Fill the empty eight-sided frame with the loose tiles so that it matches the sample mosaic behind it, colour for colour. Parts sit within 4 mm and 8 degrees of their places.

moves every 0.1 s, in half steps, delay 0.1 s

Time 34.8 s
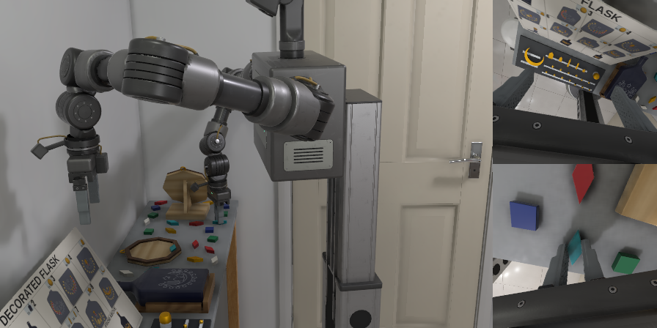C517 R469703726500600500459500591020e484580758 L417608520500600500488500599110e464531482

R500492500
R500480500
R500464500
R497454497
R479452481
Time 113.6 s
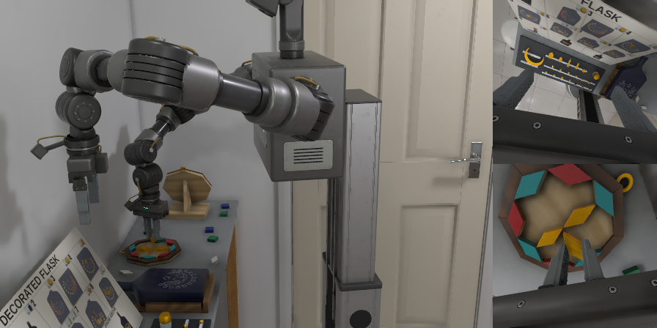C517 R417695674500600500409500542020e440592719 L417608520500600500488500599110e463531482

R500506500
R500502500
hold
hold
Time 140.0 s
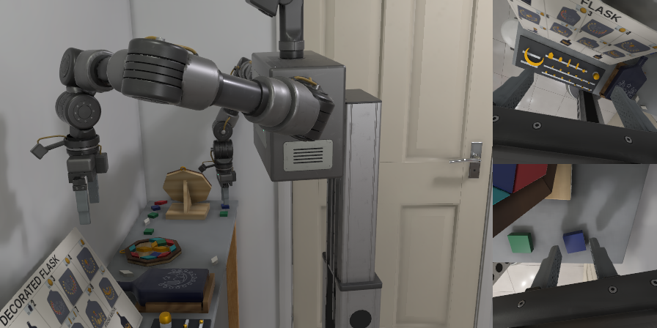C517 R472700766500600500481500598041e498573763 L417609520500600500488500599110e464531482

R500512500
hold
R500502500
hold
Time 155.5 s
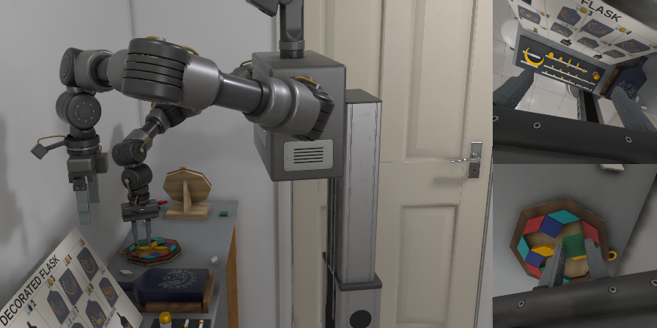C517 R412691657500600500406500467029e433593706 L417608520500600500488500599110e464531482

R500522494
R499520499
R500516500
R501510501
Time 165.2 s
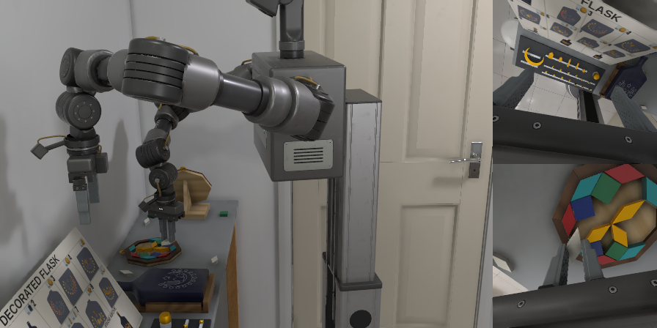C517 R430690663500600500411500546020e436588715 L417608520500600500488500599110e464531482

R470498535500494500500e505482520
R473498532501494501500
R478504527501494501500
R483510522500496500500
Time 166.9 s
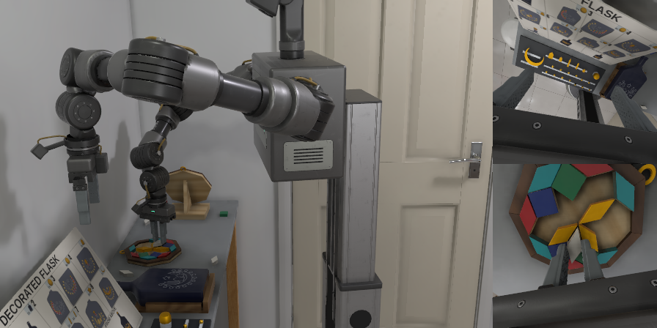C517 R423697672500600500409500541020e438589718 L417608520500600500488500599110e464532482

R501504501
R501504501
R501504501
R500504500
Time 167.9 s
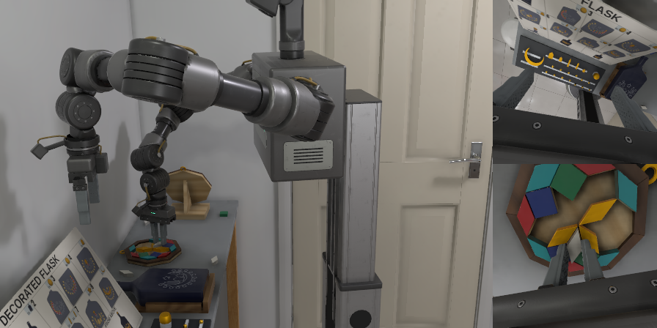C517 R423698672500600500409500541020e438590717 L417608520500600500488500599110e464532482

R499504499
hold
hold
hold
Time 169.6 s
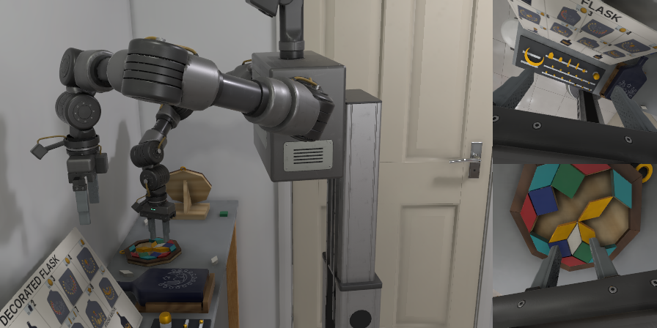C517 R424692673500600500410500543041e439587720 L417609520500600500488500599110e464532482

R548482543500528500500e531484548
R557494556500534500500
R559498560500536500500
R560502562500536500500
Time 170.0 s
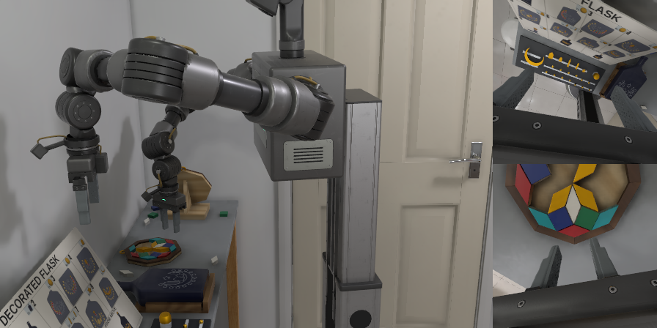C517 R435690684500600500422499563041e447585732 L417609520500600500488500599110e464531482

R560500559500536500500
R560500559500536500500
R559498557500536500500
R560500559499536499500
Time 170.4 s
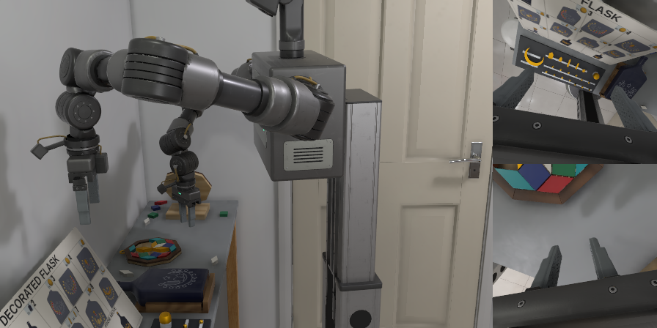C517 R447690696499600501441499581041e460584744 L417609520500600500488500599110e464531482

R560502559499536499500
R560502559500536500500
R559502557500536500500
R560500556500536500500
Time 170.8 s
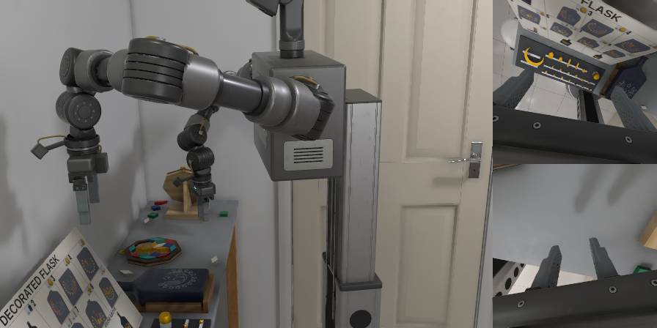C517 R460690708500600500465500594041e475581754 L417608520500600500488500599110e464531482

R560498559500536500500
R559500569500536500500
R553502577500532500500
R537504581500524500500
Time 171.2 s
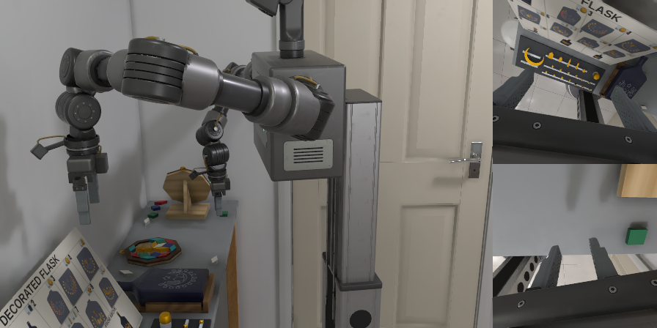C517 R472691723500600500489500599041e491575761 L417608520500600500488500599110e464531482

R524506582500518500500
R513508577500514500500
R506510569500510500500
R502514559500508500500
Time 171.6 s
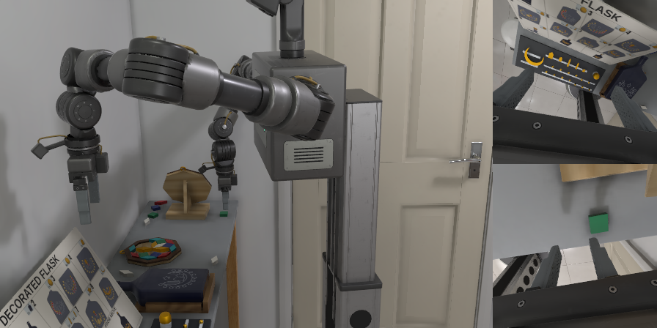C517 R475692739500600500500500600041e499570763 L417608520500600500488500599110e464531482

R498518549500506500500
R493526530
R490534513
R491532503
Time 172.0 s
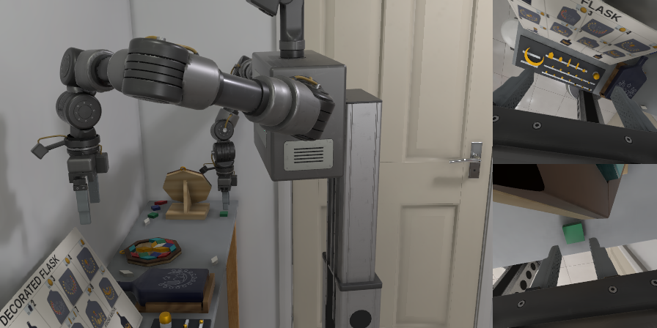C517 R474698746500600500503500600041e497572763 L417608520500600500488500599110e464531482

R494524500
R497516497
R500510497
R501504499
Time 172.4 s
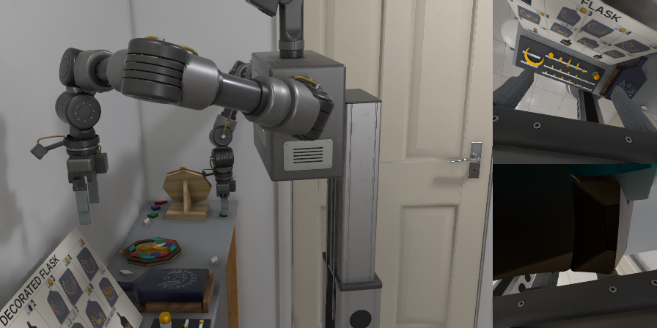C517 R473702746500600500503500600041e495575762 L417608520500600500488500599110e464531482

hold
hold
R500500500500502500483
hold
hold
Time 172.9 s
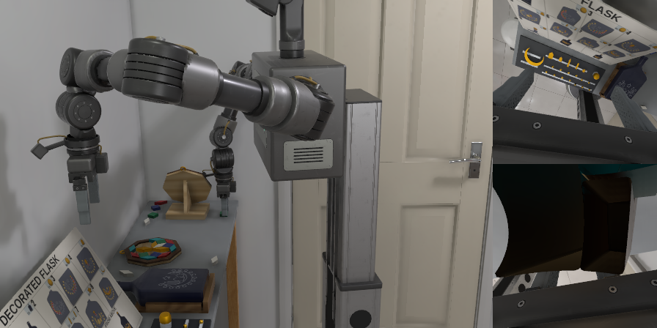C517 R473702746500600500504500600031e494575762 L417608520500600500488500599110e464531482

hold
hold
hold
R500492500
R501480499
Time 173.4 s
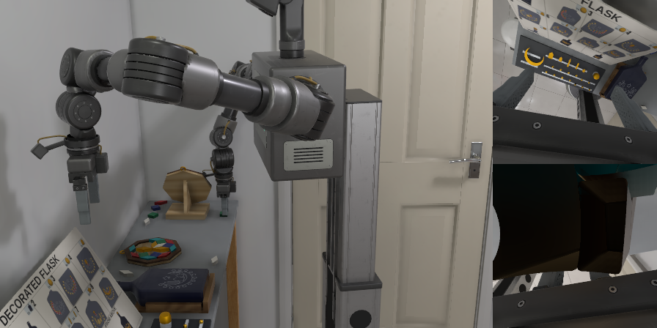C517 R473701746500600500504500600029e495575762 L417608520500600500488500599110e464531482

R506466492
R510456479500498500500
R508460451500496500500
R500470425500494500500
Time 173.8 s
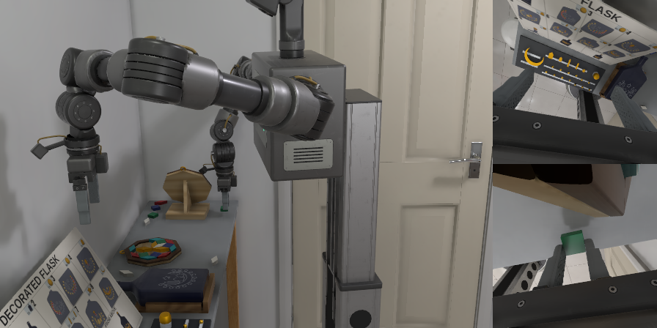C517 R475694741500600500503500600029e499571763 L417608520500600500488500599110e464531482

R488480408500492500500
R476486401500492500500e444524485
R464492403499490499500
R450494409500488500500
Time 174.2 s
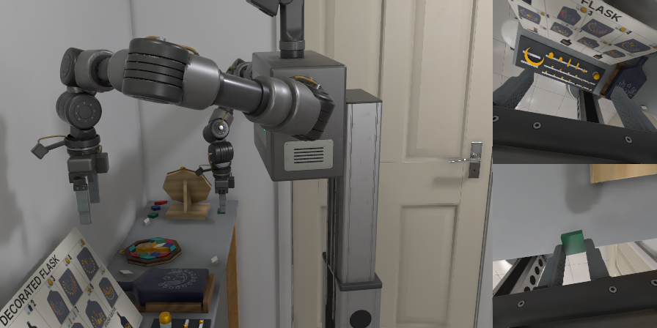C517 R470690721499600500496500600029e489575760 L417608520500600500488500599110e464531482

R447498412500486500500
R442500412500486500500
R442500414500486500500
R444498420500488500500
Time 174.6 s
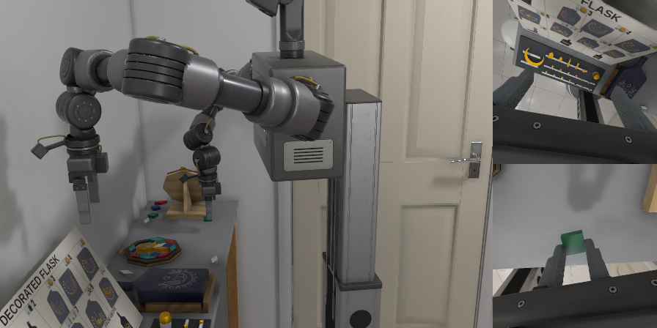C517 R458690702499600500486500599029e470582751 L417608520500600500488500599110e464531482

R450498426501488499500
R453498429500488500500e424514440
R457498433500488500500
R458496437500490500500
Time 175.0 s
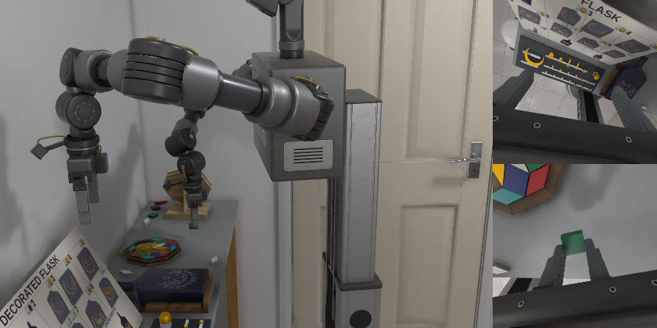C517 R448690687500600500478500597029e454586738 L417609520500600500488500599110e464531482

R461498440500492500500
R461500443500492500500
R465500447500490500500
R467498449500492500500
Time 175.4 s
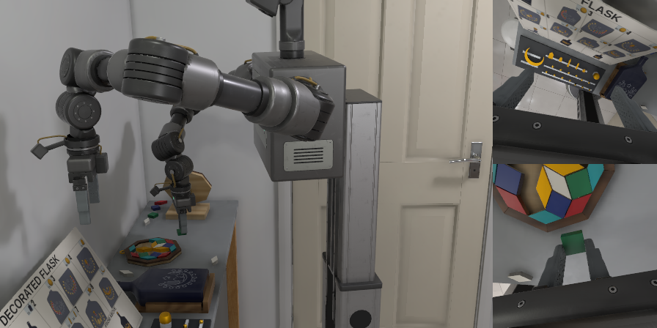C517 R440689675500600500471500596029e444588727 L417608520500600500488500599110e464531482

R469498454500492500500
R471498456500494500500
R472500463500494500500
R475500469499494501500e478496466
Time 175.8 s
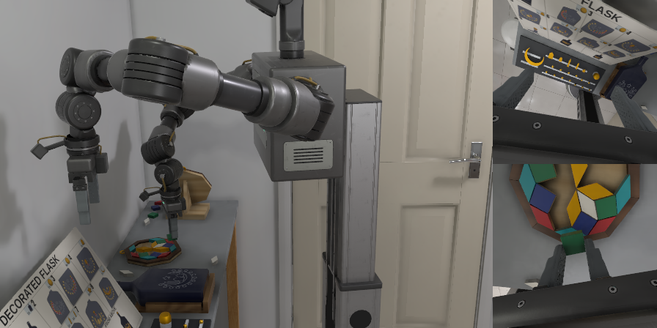C517 R434689666500600501467500594029e438589718 L417608520500600500488500599110e464531482

R481508474e483500472
R488516481500498500500e490510476
R493520490500498500500
R497522497
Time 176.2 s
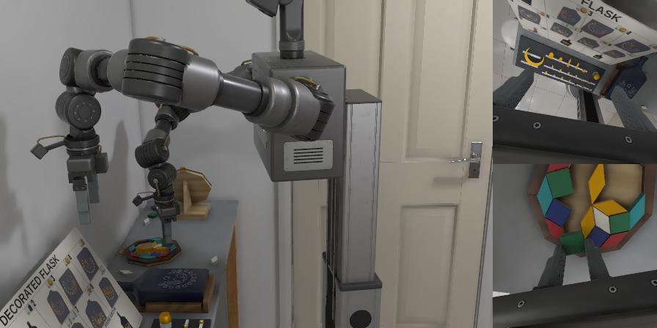C517 R431692662500600500464500593029e436590713 L417608520500600500488500599110e464531482

R500520500
R500514500
R500510500
R501508501
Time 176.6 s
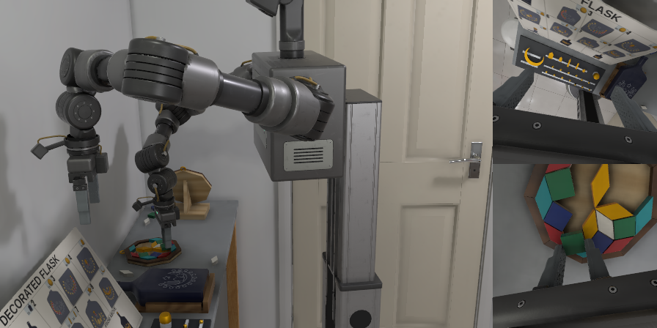C517 R431695662500600500464500593029e436592713 L417608520500600500488500599110e464531482

hold
hold
hold
R500500500
R499502501
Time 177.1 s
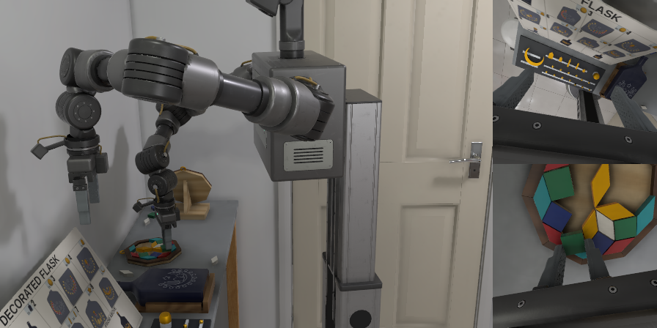C517 R431696662500600500464500593029e437593713 L417608520500600500488500599110e464531482

R499504501500498500500
R500504500
R500504500
R500504500
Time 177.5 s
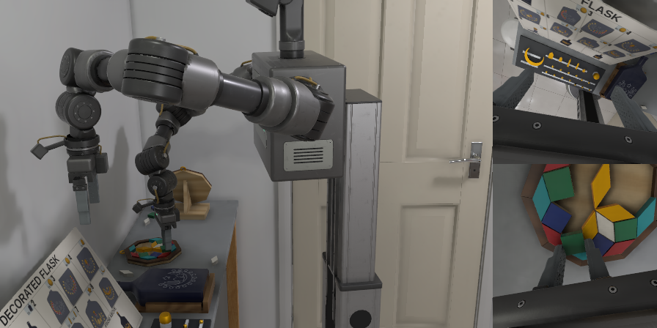C517 R430697662500600500464500593029e437593713 L417608520500600500488500599110e464531482

R500504500
R500504500
hold
hold
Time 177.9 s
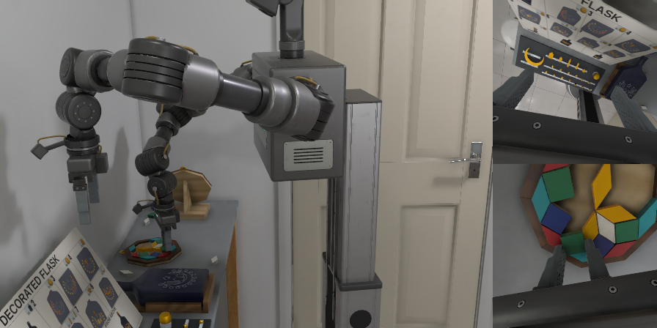C517 R430698662500600500464500593029e437594713 L417608520500600500488500599110e464531482

hold
R501502501
R503504503
R503504503
R501504501
R501502501
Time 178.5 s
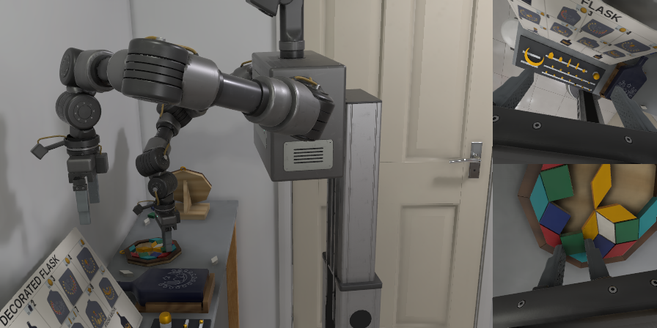C517 R431698662500600500463500593029e437594713 L417608520500600500488500599110e464531482

hold
hold
R500500500500500500515
R500500500500500500508
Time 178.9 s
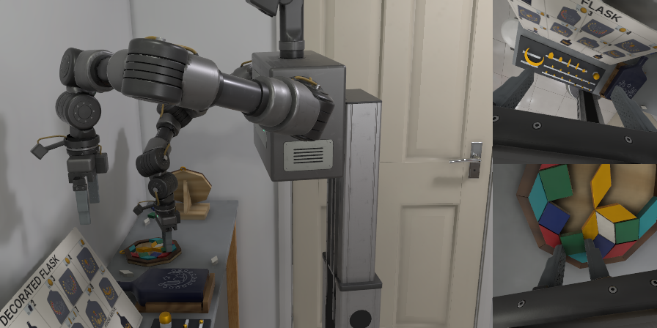C517 R431699663500600500464500593029e437594713 L417609520500600500488500599110e464531482

hold
hold
hold
hold
